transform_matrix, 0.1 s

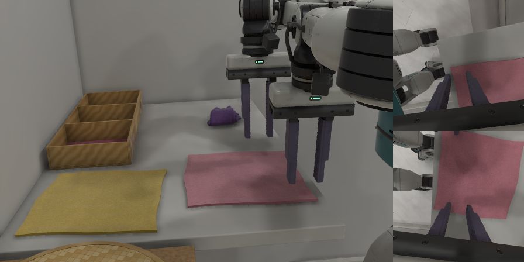R 353 -181 66, 0 9 -100, 100 -6 0, 37. L 309 4 48, 0 -8 -100, 100 -5 0, 37. Base. Camera 532 649 373, -5 -94 -34, -100 7 -5
right matrix: 0.057 0.998 0.005 0.353 0.995 -0.058 0.087 -0.181 0.087 0.000 -0.996 0.066; gripper: 0.037
left matrix: 0.053 0.999 -0.003 0.309 0.995 -0.053 -0.084 0.004 -0.084 0.002 -0.996 0.048; gripper: 0.037
base: 0.000 0.000 0.000

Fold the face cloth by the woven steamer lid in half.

right matrix: 0.048 0.999 0.004 0.326 0.995 -0.048 0.087 -0.184 0.087 -0.001 -0.996 0.049
left matrix: 0.046 0.999 -0.002 0.309 0.995 -0.046 -0.085 0.005 -0.085 0.002 -0.996 0.034
